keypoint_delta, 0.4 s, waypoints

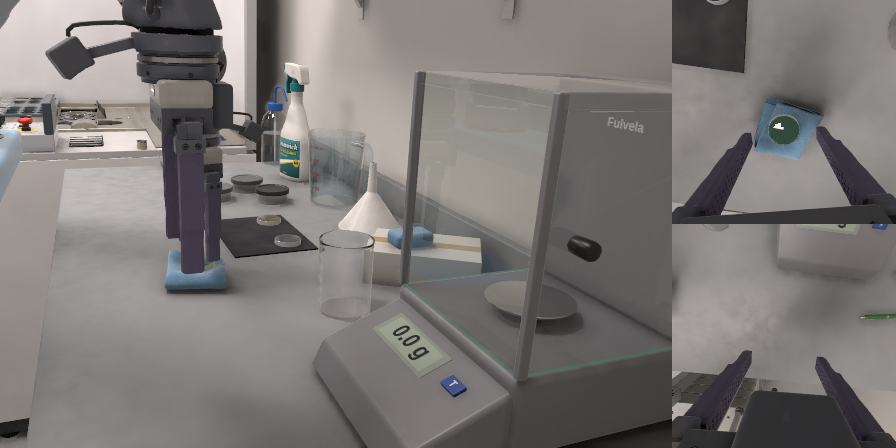R -125 177 504, 0 100 0, 38 0 -93, 80. L -180 286 807, 0 100 1, 59 1 -81, 80. Camera 1243, 1 30 95, 100 -4 0

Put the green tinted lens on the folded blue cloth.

R500500500 L500426501499500499499499499
